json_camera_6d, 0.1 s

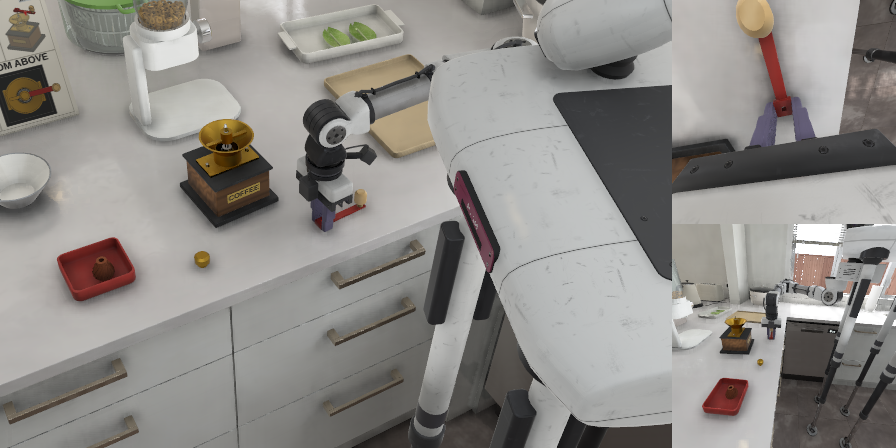R -25 -8 1603, -4 72 69, 59 58 -56, 21. Camera 1116, 5 -72 -69
{"arm": {"position": [-0.025, -0.008, 1.603], "rotation": [0.804, -0.385, 0.454, 0.593, 0.576, -0.563], "gripper": 0.021}}

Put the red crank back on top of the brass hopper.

{"arm": {"position": [-0.026, -0.020, 1.591], "rotation": [0.804, -0.386, 0.453, 0.594, 0.575, -0.563], "gripper": 0.000}}
